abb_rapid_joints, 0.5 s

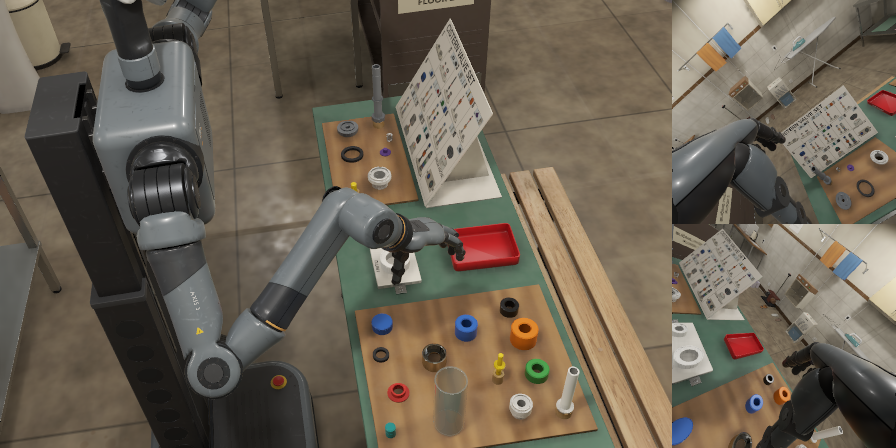R joints 1 39 -4 136 41 -82 8, 492 -239 256, 8 1 -100, 90 43 7, 96, tips 17 -13 122, 29 106 123, 6 107 125, -18 107 121. L joints 2 69 49 121 81 -109 15, 404 486 503, 0 0 -100, -100 0 0, 96, tips 17 13 122, 29 -106 123, 6 -107 125, -18 -107 121. Torso joints 778. Base. Camera 283 -1166 1310, 4 71 -70, 99 -14 -8
T_ROB_R: MoveAbsJ [1.0,39.0,-3.5,136.0,40.9,-82.4,7.6], vmax, fine, tool0;
T_ROB_R: g_MoveTo 96.0;
T_ROB_R: Set_thumb [16.9,-12.8,121.9];
T_ROB_R: Set_index [29.1,106.1,123.5];
T_ROB_R: Set_middle [5.6,107.0,124.6];
T_ROB_R: Set_ring [-18.0,106.9,121.0];
T_ROB_L: MoveAbsJ [1.6,68.8,49.4,121.1,80.7,-108.9,15.4], vmax, fine, tool0;
T_ROB_L: g_MoveTo 96.0;
T_ROB_L: Set_thumb [16.8,12.6,122.0];
T_ROB_L: Set_index [29.1,-106.0,123.5];
T_ROB_L: Set_middle [5.6,-106.9,124.6];
T_ROB_L: Set_ring [-18.0,-107.0,121.0];
Set_torso [777.6];
Set_base [0.0,0.0,0.0];

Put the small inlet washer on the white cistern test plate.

T_ROB_R: MoveAbsJ [-0.2,38.9,-2.5,135.9,41.9,-85.8,8.8], vmax, fine, tool0;
T_ROB_R: Set_thumb [16.8,-12.6,122.0];
T_ROB_R: Set_index [29.1,105.9,123.5];
T_ROB_R: Set_middle [5.6,106.9,124.6];
T_ROB_R: Set_ring [-18.0,106.8,121.1];
T_ROB_L: MoveAbsJ [1.6,68.8,49.5,121.0,80.7,-108.9,15.4], vmax, fine, tool0;
